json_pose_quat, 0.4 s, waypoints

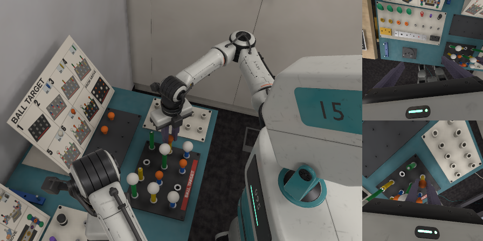R 332 -351 959, 0 0 -100, -87 -49 0, 25. L 470 59 1216, 0 0 -100, 0 -100 0, 128. Camera 374 313 1949, -7 -60 -80, -100 4 6
{"right": {"position": [0.332, -0.351, 0.959], "rotation": [0.001, -0.862, 0.506, -0.001], "gripper": 0.025}, "left": {"position": [0.470, 0.059, 1.216], "rotation": [0.000, 1.000, 0.001, 0.000], "gripper": 0.128}}

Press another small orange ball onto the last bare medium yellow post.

{"right": {"rotation": [-0.001, -0.861, 0.509, -0.001], "gripper": 0.042}}
